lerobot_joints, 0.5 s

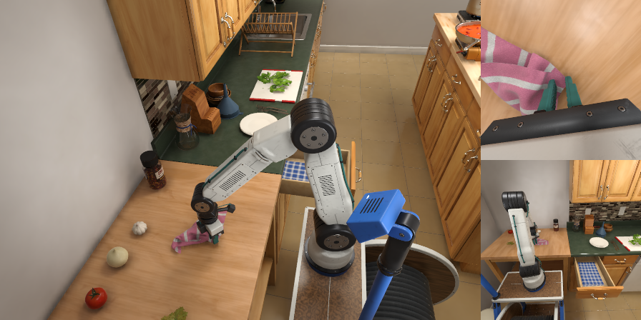R joints -10 8 128 0 44 142, 655 46 934, 0 0 -100, -74 67 0, 18. Camera 305 666 1924, 24 -71 -66, -96 -26 -8
{"j1.pos": -10.0, "j2.pos": 8.0, "j3.pos": 128.5, "j4.pos": 0.4, "j5.pos": 43.6, "j6.pos": 141.8, "grip.pos": 17}

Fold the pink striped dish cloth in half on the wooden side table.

{"j1.pos": -10.1, "j2.pos": 8.7, "j3.pos": 128.8, "j4.pos": 0.4, "j5.pos": 42.5, "j6.pos": 141.8, "grip.pos": 16}
